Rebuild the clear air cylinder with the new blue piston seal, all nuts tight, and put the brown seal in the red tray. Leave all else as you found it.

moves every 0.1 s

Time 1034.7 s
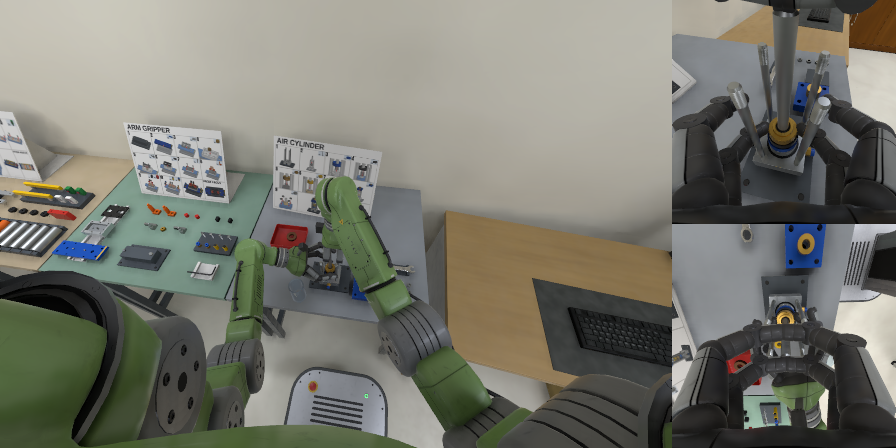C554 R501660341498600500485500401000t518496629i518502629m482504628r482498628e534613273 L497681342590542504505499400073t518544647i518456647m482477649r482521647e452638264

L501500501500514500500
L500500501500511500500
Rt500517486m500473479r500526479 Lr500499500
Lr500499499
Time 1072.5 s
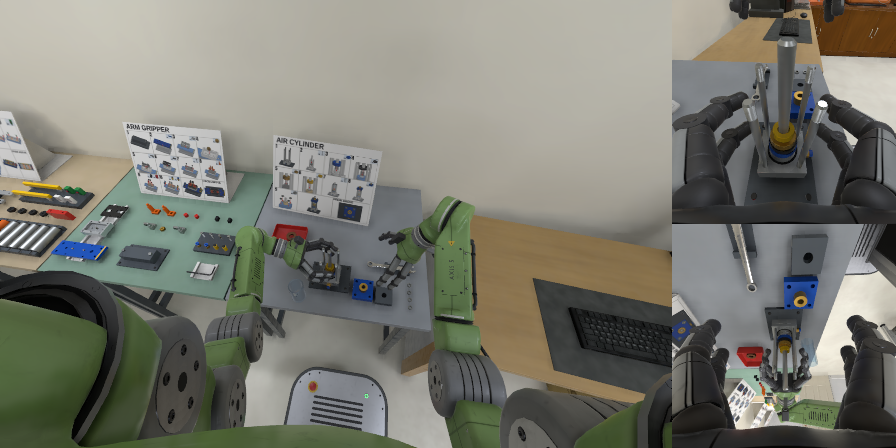C554 R538660334460591506485500401126t518426647i518574647m482574647r482426647e554620255 L496677341593534486485499401073t518544647i518455647m482457647r482544646e450634276

L489495501
L482493501
L477491502
L474490503
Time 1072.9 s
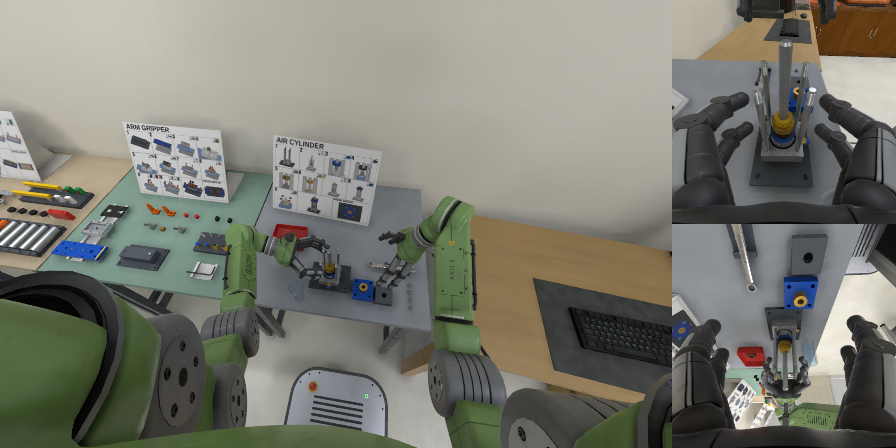C554 R538660334460591506485500401126t518426647i518574647m482574647r482426647e554620255 L489674342593534486485499401073t518544647i518456647m482457647r482544646e448633277

L472489504
L472490503
L472490503
L472491504500500499500
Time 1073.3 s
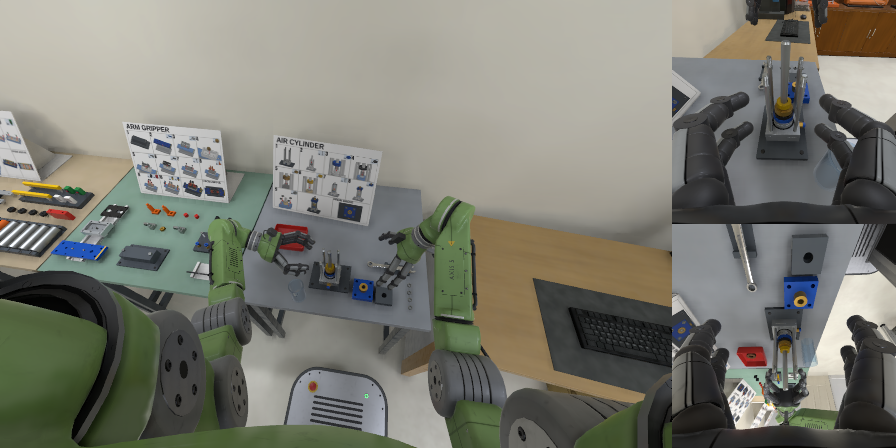C554 R538660334460591506485500401126t518426647i518574647m482574647r482426647e554620255 L477670344593534486485500401073t518544647i518456647m482457647r482544646e444630281

L472492504500500498500
L472494504500501497500
L471494504500501497500
L471494504500500497500
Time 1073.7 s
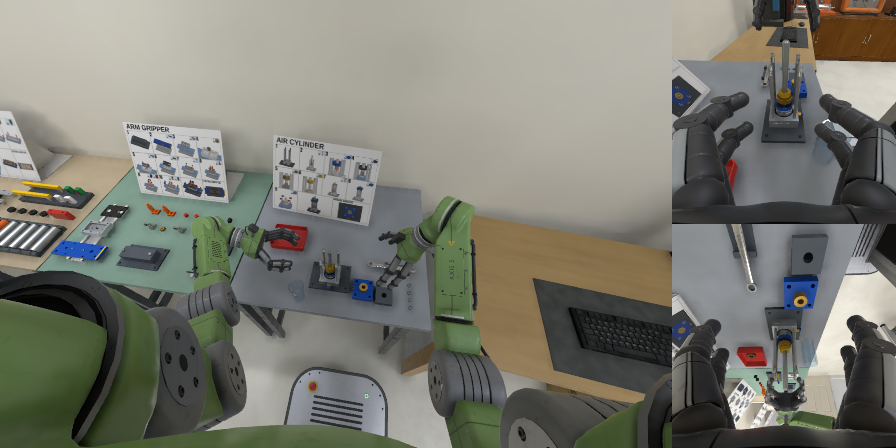C554 R538660334460591506485500401126t518426647i518574647m482574647r482426647e554620255 L465667346594530486485500401073t518544647i518456647m482457647r482544646e437624288

L472494503499500498500e480479520
L474495503499500498500
L478495503500500498500
L486496501
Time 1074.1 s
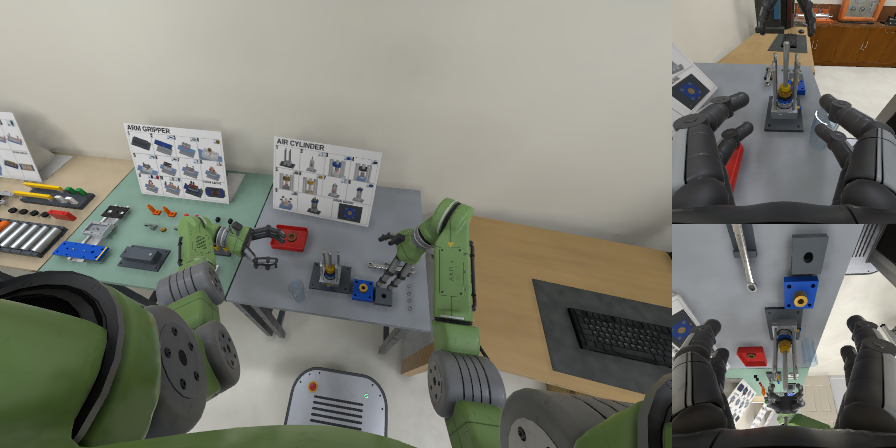C554 R539661334460591506485500401126t518426647i518574647m482574647r482426647e554621255 L455667348596526486485500401073t518544647i518456647m482457647r482544646e429617295

L492496500500501500500
hold
L500499499500500500500
hold
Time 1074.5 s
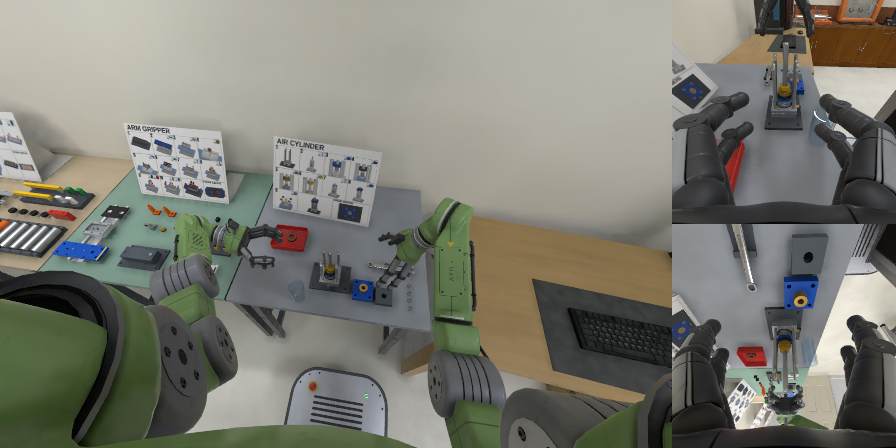C554 R538661334460591506485500401126t518426647i518574647m482574647r482426647e554621255 L453666348595526485485500401073t518544647i518456647m482457647r482544646e427614297

L501499498
hold
hold
R498499498500500499500t500506500i500495500m500494500r500506500
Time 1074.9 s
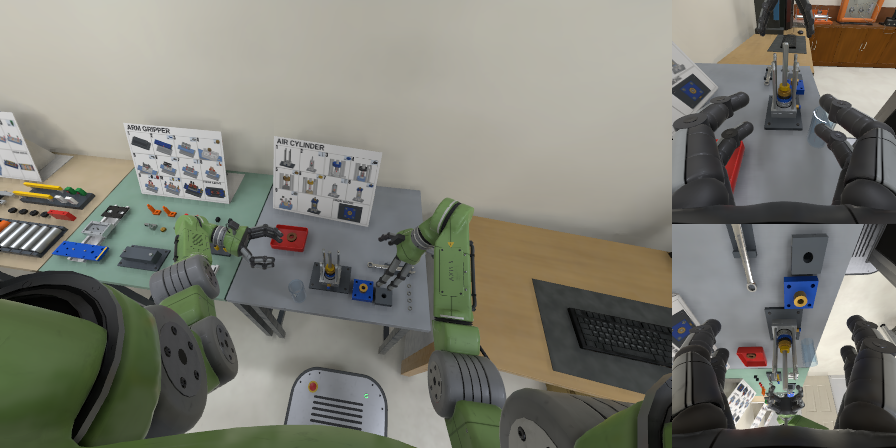C554 R538661334460591506485500401126t518426647i518573647m482574647r482426647e554621255 L453666348595526485485500401073t518544647i518456647m482457647r482544646e427614297

R496498498499501498500t500511500i500489500m500489500r500511500 L501499499
R492496496498504495500t500512500i500489500m500488500r500511500
R487494495498505493500t500509500i500490500m500489500r500511500
R483492493498507491500t500506500i500489500m500489500r500511500
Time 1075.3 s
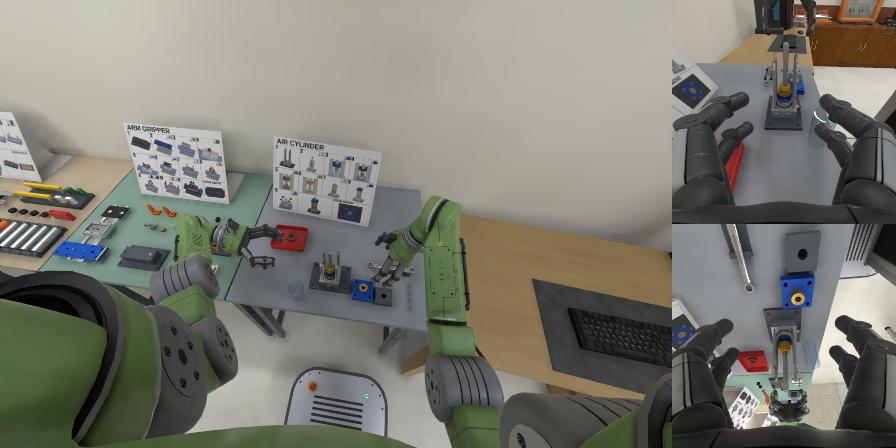C554 R534660332467594506479499402104t518440647i518560647m482559647r482440647e552620254 L453666348595526485485500401073t518544647i518456647m482457647r482544646e427614297

R481492493497508490500t500505500i500489500m500489500r500511500
R480491493497508490500t500505500i500490500m500489500r500511500
R480491493497508490500t500506500i500489500m500489500r500511500
R480491492496508490500t500507500i500489500m500490500r500511500
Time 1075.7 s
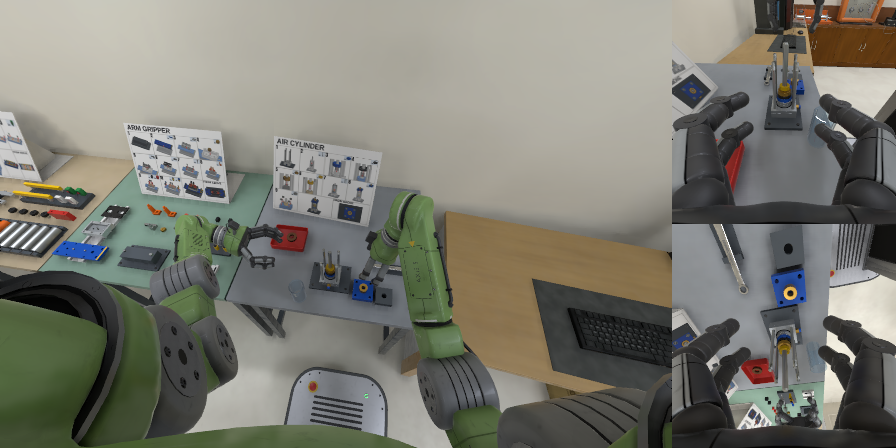C554 R527657330481598505469499405087t518446647i518549647m482548647r482452647e549618254 L453666348595526485485500401073t518544647i518456647m482457647r482544646e428614297

R480491492496508490500t500508500i500496500m500496500r500504500
R479491492497508490500t500509500i500496500m500496500r500504500
R478491492497509491500t500509500
R474493493497510493500t500503500i500488499m500488499r500512499
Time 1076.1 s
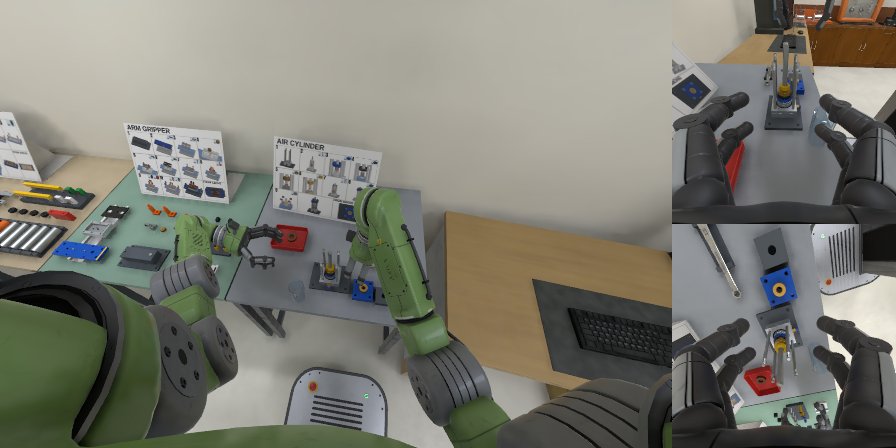C554 R518653327497600501455500411068t518458647i518542647m482541647r482459647e545614256 L453666348595526485485500401073t518544647i518456647m482457647r482544646e428614297

R471495494498510496500t500499500i500498500m500499500r500501500
R468497494499511498500t500501500i500499500m500499500r500501500
R466497494500512499500i500504500m500504500r500495500
R465498494500513500500
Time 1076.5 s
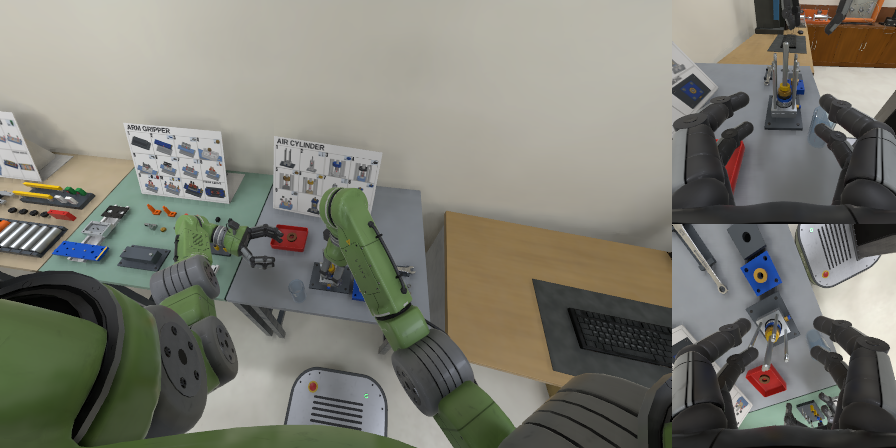C554 R504652325501600500441500419064t518459647i518539647m482539647r482461647e539613260 L453666348595526485485500401073t518544647i518456647m482457647r482544646e428614297

R465498494500513501500m500502500r500498500
R465499494500513501500
R465500494500512501500
R466504495500510501500
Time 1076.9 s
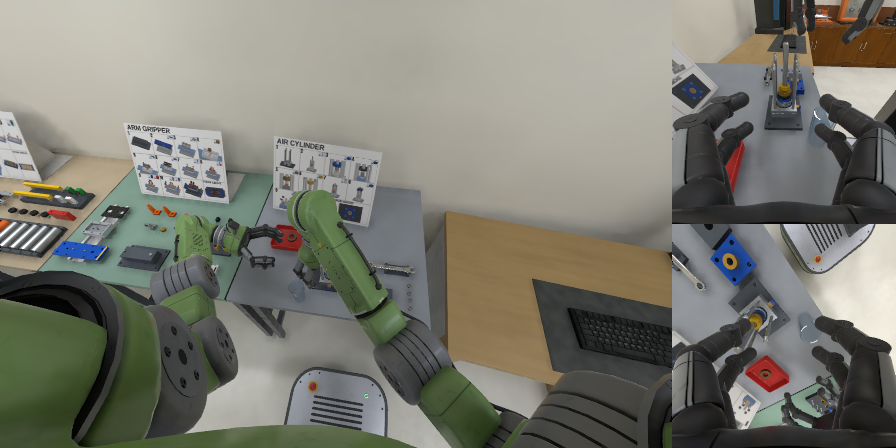C554 R489652323501600500427500431065t518459647i518540647m482540647r482460647e533614264 L453666348595526485485500401073t518544647i518456647m482457647r482544646e428614297

R467508497500508501500
R469513499500507501500
R471516500501505501500
R475520500501504501500
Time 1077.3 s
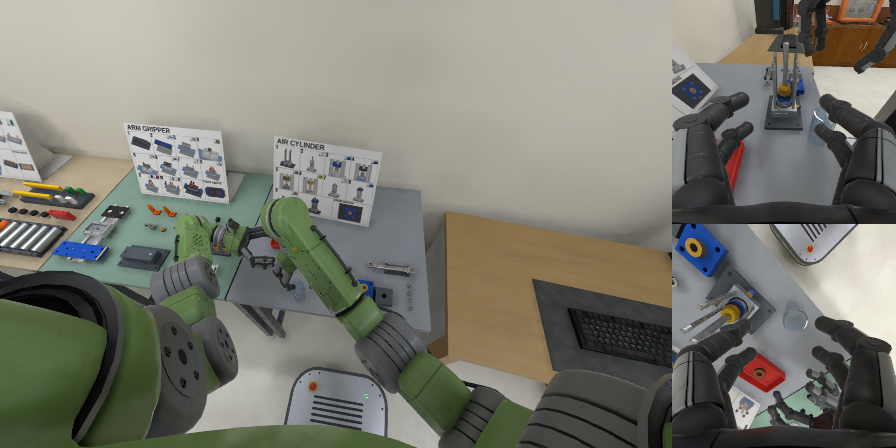C554 R476658323501600499421500438065t518459647i518540647m482540647r482460647e525617267 L454666348595526485485500401073t518544647i518456647m482457647r482544646e428614297

R479523499501503501500
R486527498500502501500
R493529498
R498520499
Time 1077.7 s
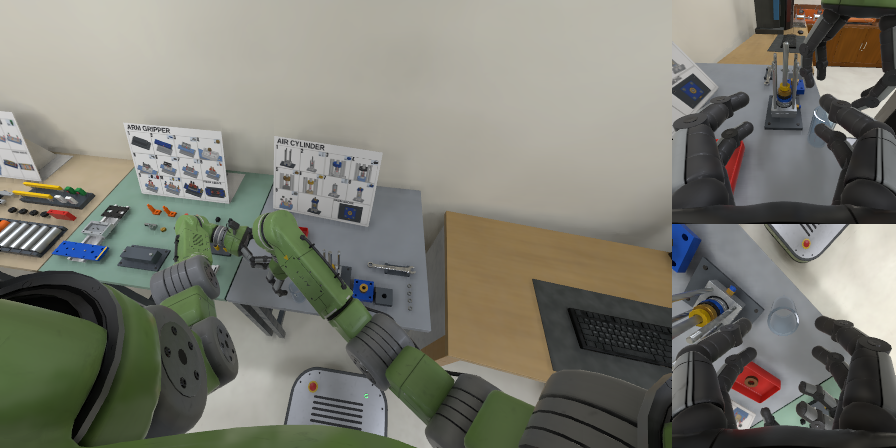C554 R470668323501600499420500441065t518459647i518540647m482540647r482460647e522622269 L454666348595526485485500401073t518544647i518456647m482457647r482544646e428614297

R501507499501500501500
R502500499
Re504485497
hold
hold
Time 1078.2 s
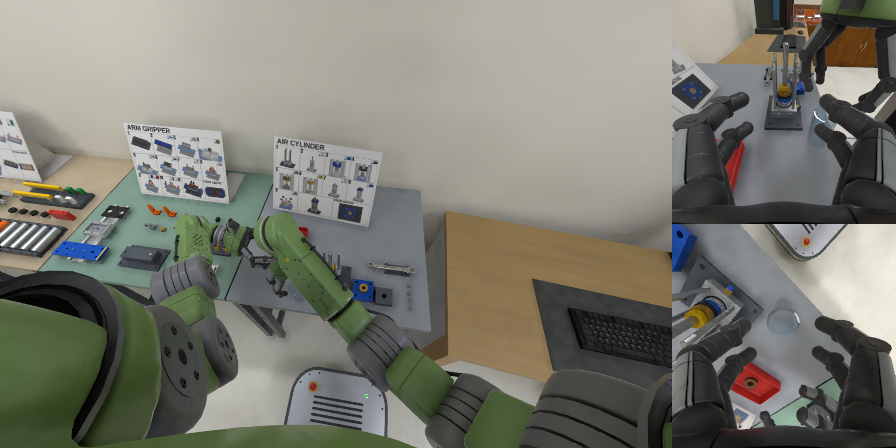C554 R470670323500600500420500441065t518459647i518540647m482540647r482460647e522623268 L454666348595526485485500401073t518544647i518456647m482457647r482544646e428614297

R501513500e501510500
R502525500
R502531500
R501526500501500501500
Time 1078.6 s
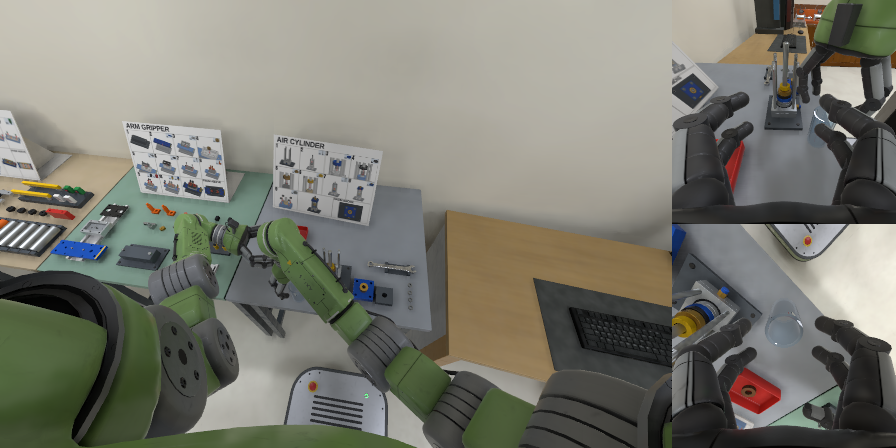C554 R470677324501600499420500441065t518459647i518540647m482540647r482460647e522626268 L454665348595526485485500401073t518544647i518456647m482457647r482544646e428613297

R501521499
R501514498
R501506499
hold
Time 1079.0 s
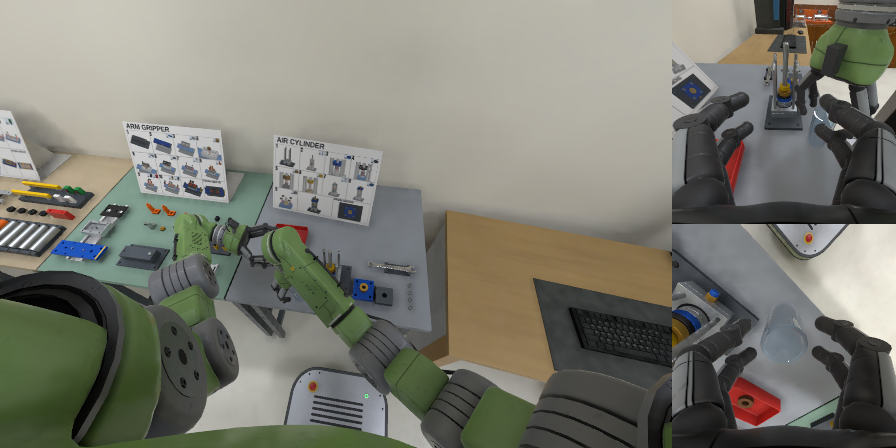C554 R470684324500600500420500441065t518459647i518540647m482540647r482460647e523628267 L454665348595526485485500401073t518544647i518456647m482457647r482544646e428613297

hold
hold
Rt500506500i500494500m500494500r500506500
Rt500511500i500489500m500489500r500511500
R501500498t500512500i500488500m500488500r500512500
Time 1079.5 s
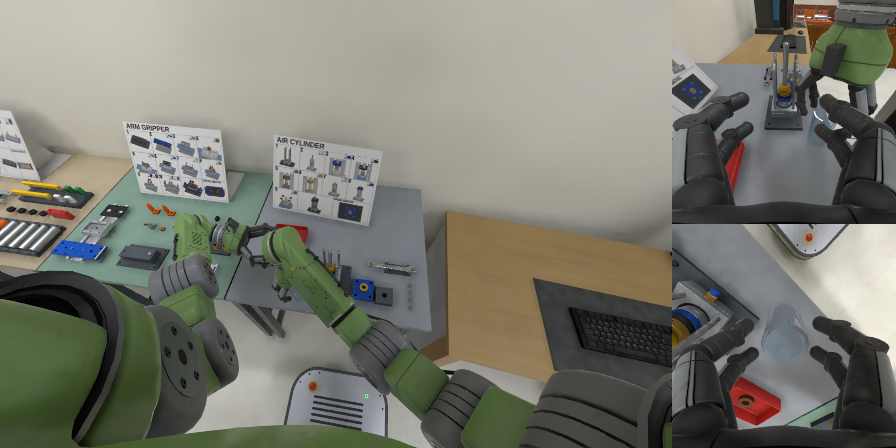C554 R470684324500600500420500441055t518464647i518536647m482536647r482464647e523628267 L454665348595526485485500401073t518544647i518456647m482457647r482544646e428613297

Rt500513500i500488500m500488500r500512500
Rr500509500
R501499499t500508497i500488497m500488497r500512497
Rt500517494i500475491m500475491r500525491
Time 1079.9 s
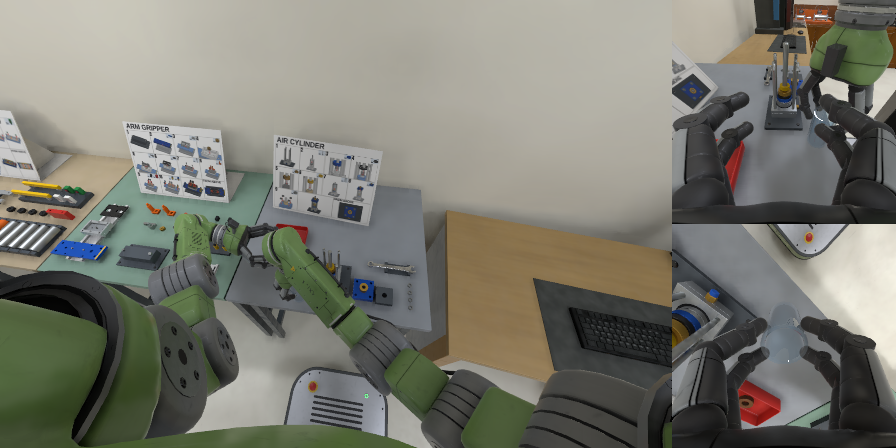C554 R470684324500600500420500441033t518476647i518525647m482526647r482475647e523628267 L454665348595526485485500401073t518544647i518456647m482457647r482544646e428613297

Rt500526488i500463482m500462482r500537482
Rt500527488i500462481m500462481r500538481
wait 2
R501494499
R501488499
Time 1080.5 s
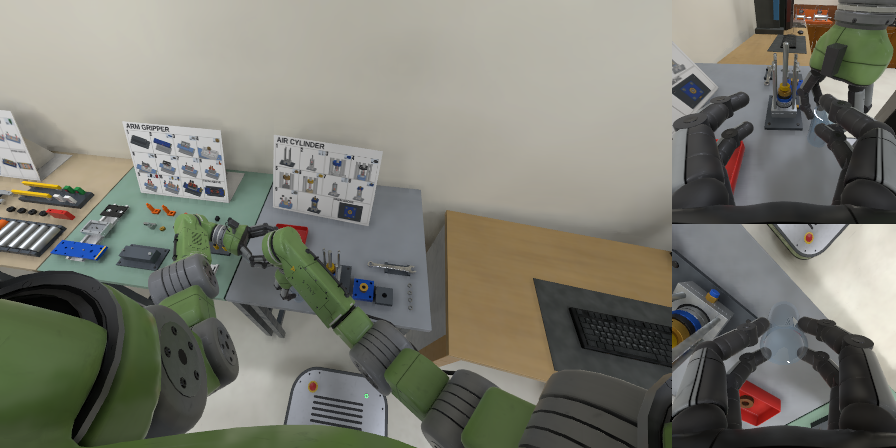C554 R471683324500600500420500441027t519478645i518522646m482522646r482477646e523628267 L454665348595526485485500401073t518544647i518456647m482457647r482544646e428613297

R501480500
R501473499
R501468499
R501467499
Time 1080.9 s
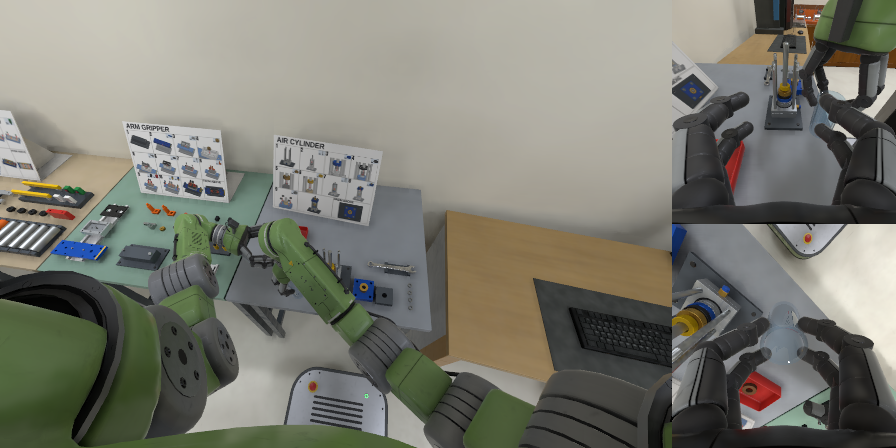C554 R471673324499600500420500441027t519479645i518522646m482522646r482477646e523625268 L454665348595526485485500401073t518544647i518456647m482457647r482544646e428613297

R500467499
R500467499
R501467499
R503467500
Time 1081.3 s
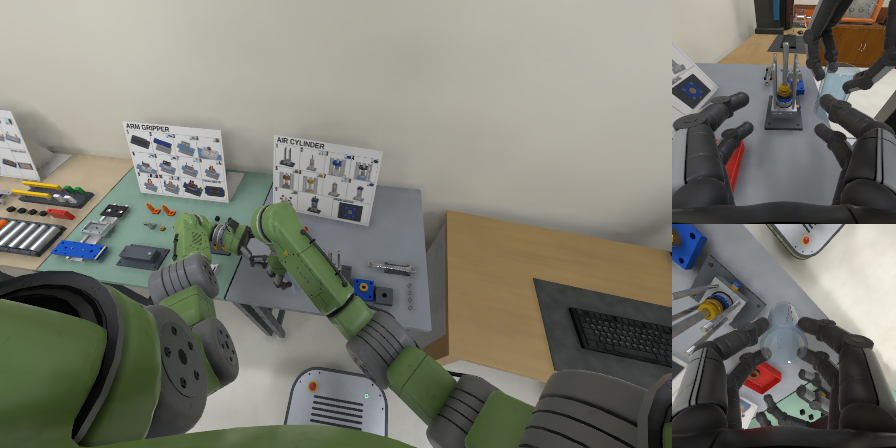C554 R471660324499600500420500441027t519479645i518522646m482522646r482477646e521620269 L454665348595526485485500401073t518544647i518456647m482457647r482544646e428613297

R506468501
R508469503
R510469505
R511470506
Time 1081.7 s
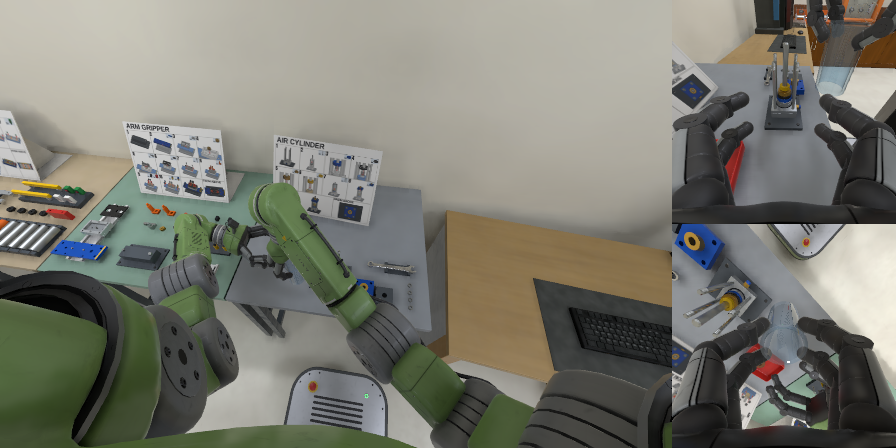C554 R473647326499600500420500441027t519479645i518522646m482522646r482477646e522611271 L454665348595526485485500401073t518544647i518456647m482457647r482544646e428613297

R511470505
R512471506
R515475508
R519481510
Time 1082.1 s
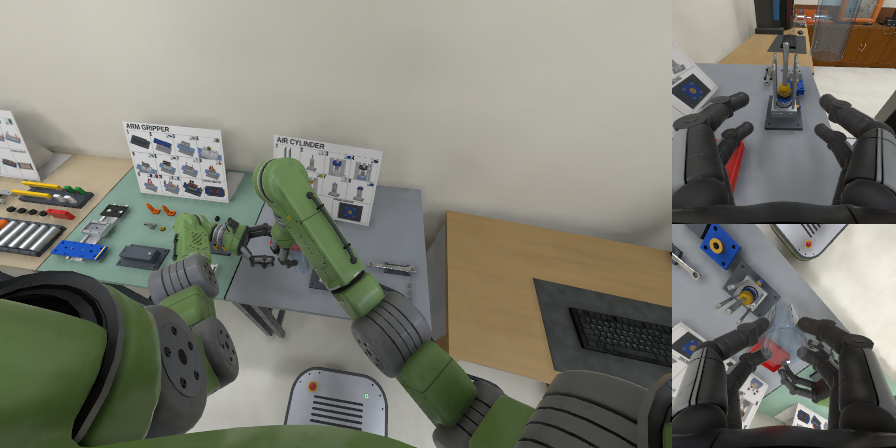C554 R478636329500600500420500441027t519479645i518522646m482522646r482477646e523601272 L454665348595526485485500401073t518544647i518456647m482457647r482544646e428613297

R523488512
R526493514
R528496516
R528497516
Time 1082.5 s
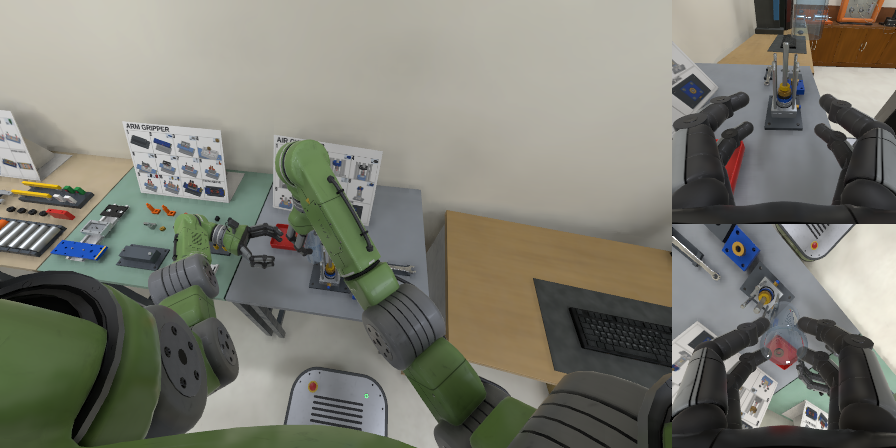C554 R488632335499600500420499441027t519479645i518522646m482522646r482477646e528598274 L454665348595526485485500401073t518544647i518456647m482457647r482544646e428613297

R526501514i501464481m501463481r501537480
R522507512
R514516507i501464481m501463481r501537481
R507522503i501464481m501463481r501537481
